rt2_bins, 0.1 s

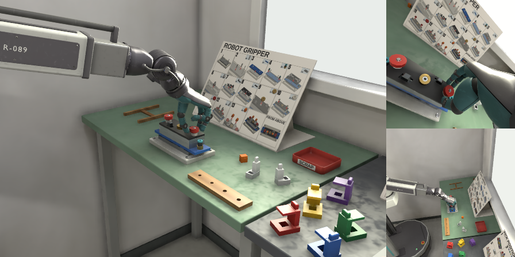R 624 -282 92, -1 0 -100, 92 -39 -1, 32, tips 15 24 122, 24 71 122, 6 71 122, -8 31 78, -18 32 70. Base. Camera -257 -904 529, 76 54 -38, 58 -82 0

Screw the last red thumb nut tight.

0 128 128 128 128 128 128 167 128 128 128 128 128 128 128 128 128 128 128 128 128 128 128 128 128 128
